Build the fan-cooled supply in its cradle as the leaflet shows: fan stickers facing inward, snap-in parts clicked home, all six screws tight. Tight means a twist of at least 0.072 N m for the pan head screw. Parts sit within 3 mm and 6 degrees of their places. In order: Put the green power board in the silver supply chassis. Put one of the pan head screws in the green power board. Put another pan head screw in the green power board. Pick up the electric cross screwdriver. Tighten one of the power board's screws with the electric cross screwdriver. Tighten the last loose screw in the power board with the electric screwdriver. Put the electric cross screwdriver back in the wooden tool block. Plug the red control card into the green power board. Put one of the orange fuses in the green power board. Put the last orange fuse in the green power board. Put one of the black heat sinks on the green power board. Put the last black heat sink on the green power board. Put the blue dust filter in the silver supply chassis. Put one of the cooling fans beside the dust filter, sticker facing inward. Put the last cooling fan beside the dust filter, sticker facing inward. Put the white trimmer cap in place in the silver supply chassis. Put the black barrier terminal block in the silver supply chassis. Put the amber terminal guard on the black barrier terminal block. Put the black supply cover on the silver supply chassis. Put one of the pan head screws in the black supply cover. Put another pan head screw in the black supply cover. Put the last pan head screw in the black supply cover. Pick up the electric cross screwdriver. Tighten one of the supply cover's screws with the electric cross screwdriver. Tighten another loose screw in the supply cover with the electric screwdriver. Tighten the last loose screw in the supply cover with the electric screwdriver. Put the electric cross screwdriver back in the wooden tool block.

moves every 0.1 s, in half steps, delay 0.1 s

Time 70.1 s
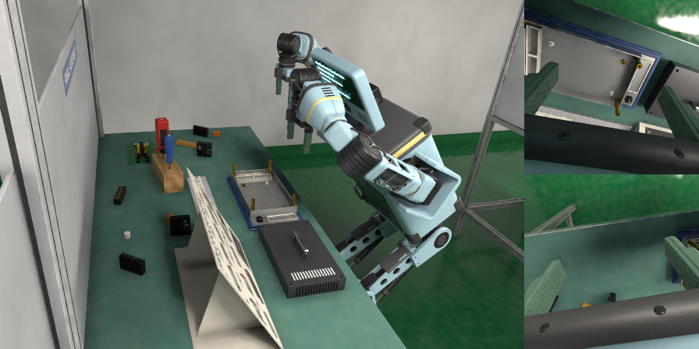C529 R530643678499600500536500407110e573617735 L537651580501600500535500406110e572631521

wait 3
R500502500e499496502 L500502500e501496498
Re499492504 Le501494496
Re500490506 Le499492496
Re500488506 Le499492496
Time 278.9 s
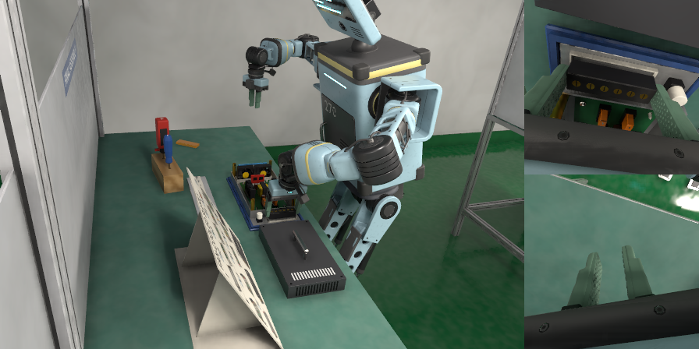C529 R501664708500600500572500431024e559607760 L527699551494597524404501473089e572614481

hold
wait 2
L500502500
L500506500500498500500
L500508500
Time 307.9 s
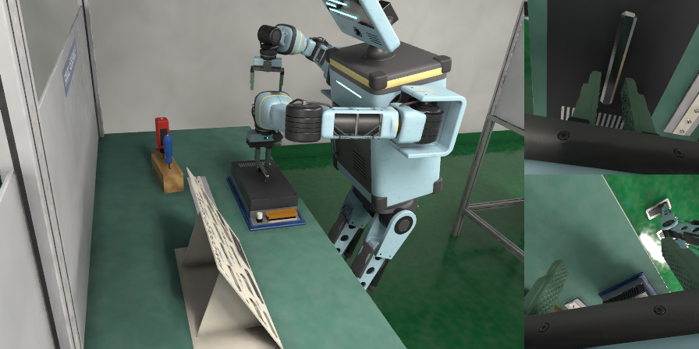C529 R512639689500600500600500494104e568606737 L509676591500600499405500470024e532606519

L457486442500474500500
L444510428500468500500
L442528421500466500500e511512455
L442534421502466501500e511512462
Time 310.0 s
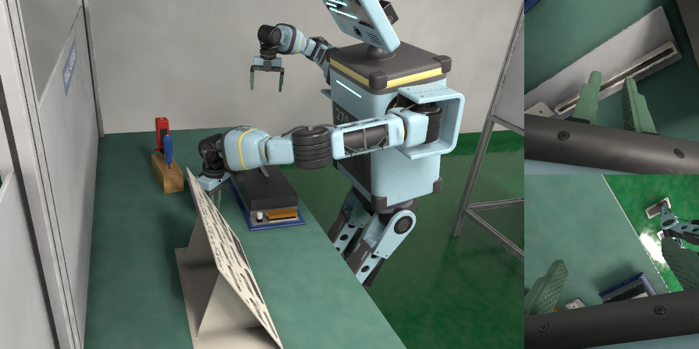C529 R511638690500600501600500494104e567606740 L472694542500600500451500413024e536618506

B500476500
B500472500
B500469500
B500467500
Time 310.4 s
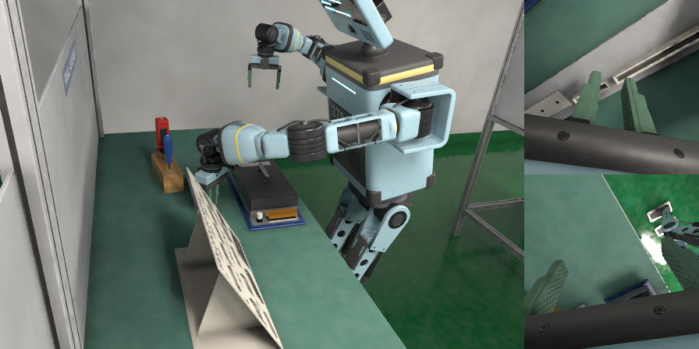C529 R508638701500600500600500494104e564606751 L469694553500600500451500413024e533618518

B500465500
B500464500
B500463500
B500465500
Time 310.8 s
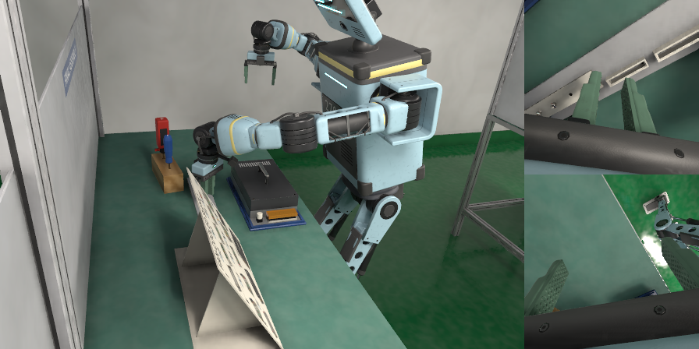C529 R504639714500600500600500494104e561606762 L465694566500600500451500413024e530618529

B501466501
B501469501
L499500498 B500473500
B500477500
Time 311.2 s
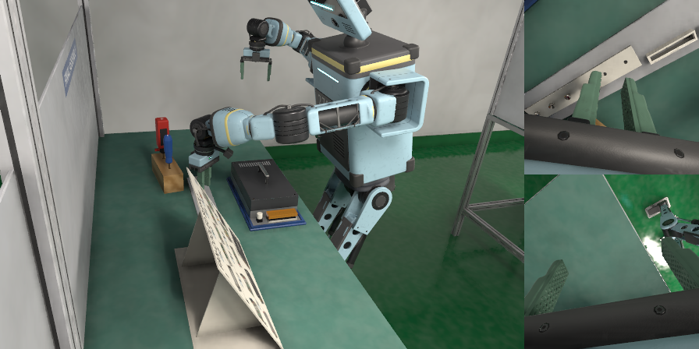C529 R499639729500600500600500494104e555606779 L460694581500600500451500413024e525618545

B500481500
B500486500
B500491500
hold
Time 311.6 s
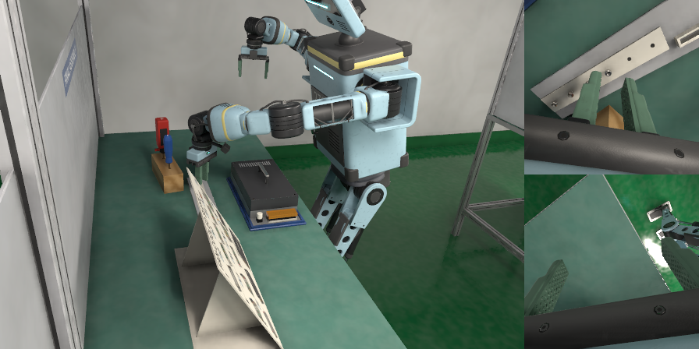C529 R497639737500600500600500494104e554606785 L458693589500600500451500413024e523618552

hold
L501504498500500500494
L498520499
L498538501
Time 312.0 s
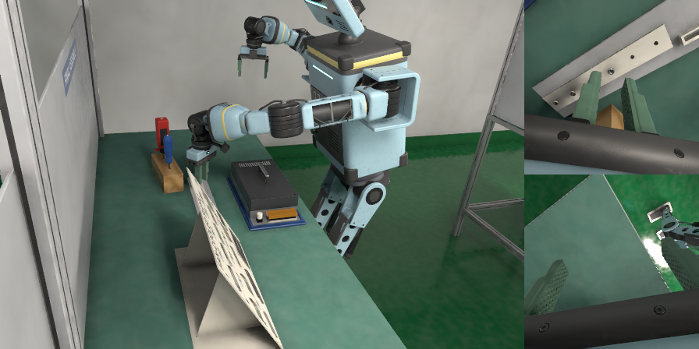C529 R497638736500600500600500494104e554606785 L458694588500600500451500413018e523619552

L498546501
L498538499500498500500
L501522498
L500508500
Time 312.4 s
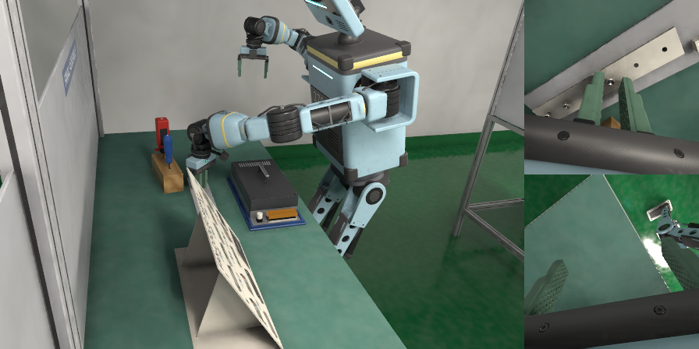C529 R497639737500600500600500494104e553606785 L457702589500600500451500413018e523624555

hold
hold
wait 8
L501500502
hold
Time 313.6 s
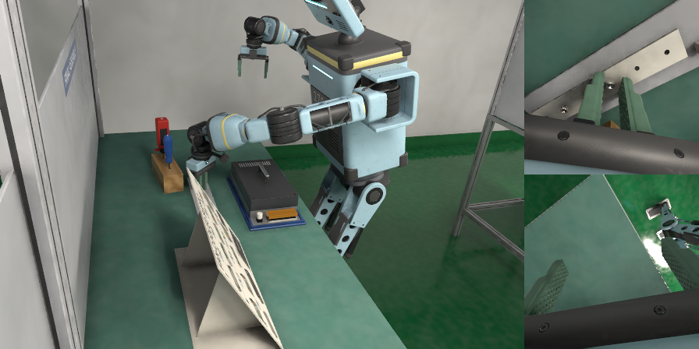C529 R497639737500600500600500494104e553606785 L457703589500600500452500412018e523624555

hold
hold
L500500500500500500482
hold
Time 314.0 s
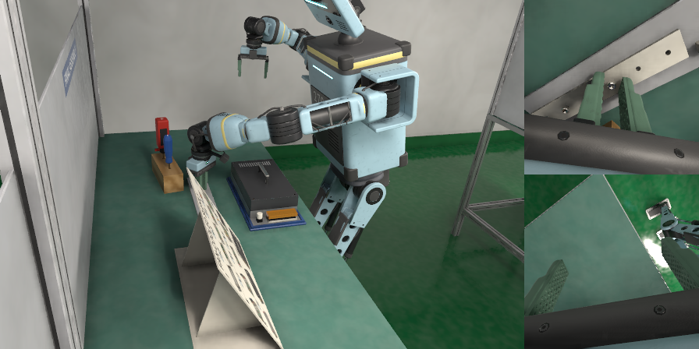C529 R497639737500600500600500494104e553606785 L457703589500600500452500412010e523624555

hold
hold
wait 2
L500488500
L500474500
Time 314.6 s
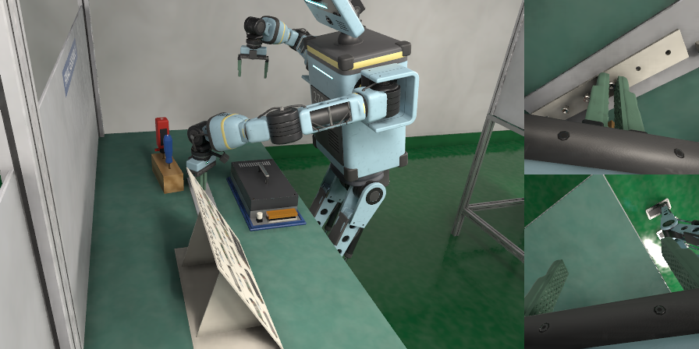C529 R497639737500600500600500494104e553606785 L458703589500600500452500412008e523624555

L507454506
L517440513e502458480
L537436532
L558444550
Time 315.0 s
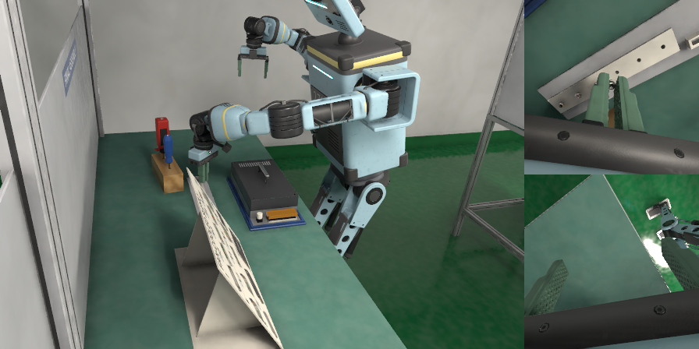C529 R497638737500600500600500494104e554606785 L461691593499600500452500412008e523616550

L570454560
L573460563
L575464564e499470496
L571470563e496472505
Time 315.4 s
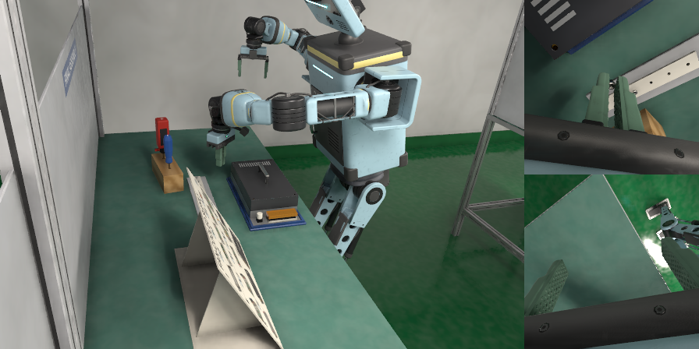C529 R497639737500600500600500494104e553606785 L477682606499600500452500412008e524609547

L556492550
L538512534
L520516518
hold
